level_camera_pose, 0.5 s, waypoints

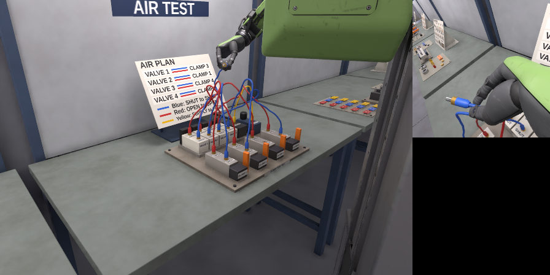R 73 154 1008, -2 62 -79, -98 14 13, 0, tips 20 38 125, 21 57 126, 6 33 91, -11 41 108. Base. Camera 1361, 0 39 92, 100 0 0
R518538502498562421402514513000t500500500i500500500m500500500r500500500 B500500500

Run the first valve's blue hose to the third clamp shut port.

R524538507500570429400505505000t500505499i499495499m500500501r501498498
